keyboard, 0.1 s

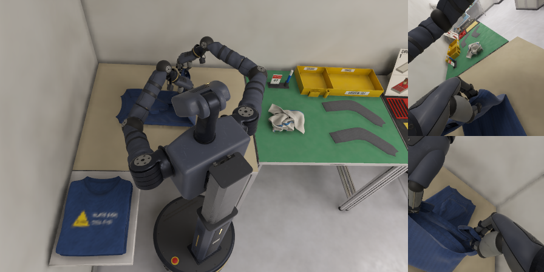R -15 1140 1208, -4 100 0, -100 -4 1, 0, tips 16 41 123, 22 57 125, 4 55 125, -12 51 122, -28 52 110. L 0 1140 1022, 0 100 0, -99 0 -17, 3, tips 16 -42 122, 21 -59 125, 4 -61 124, -13 -57 122, -28 -57 109. Base. Camera 1338, 7 82 56, 100 -9 0

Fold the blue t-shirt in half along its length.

R> d8 w1 e1 x1 L> d6 w1 e1 x3 B 0 0 0.7
